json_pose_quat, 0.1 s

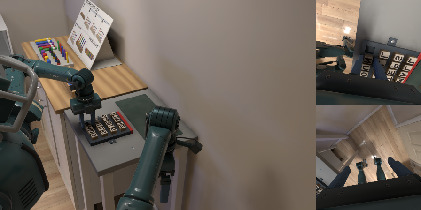R 478 -64 169, 0 0 -100, 0 -100 0, 110. L 257 393 34, 0 0 -100, 94 35 0, 31. Base. Camera 359 -667 837, 14 82 -56, 99 -14 3
{"right": {"position": [0.478, -0.064, 0.169], "rotation": [0.000, 1.000, 0.000, 0.000], "gripper": 0.110}, "left": {"position": [0.257, 0.393, 0.034], "rotation": [0.001, 0.568, 0.823, 0.002], "gripper": 0.031}, "base": [0.000, 0.000, 0.000]}

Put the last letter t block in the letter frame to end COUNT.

{"right": {"position": [0.478, -0.065, 0.169]}, "left": {"position": [0.268, 0.389, 0.050], "rotation": [0.001, 0.546, 0.838, 0.002]}}
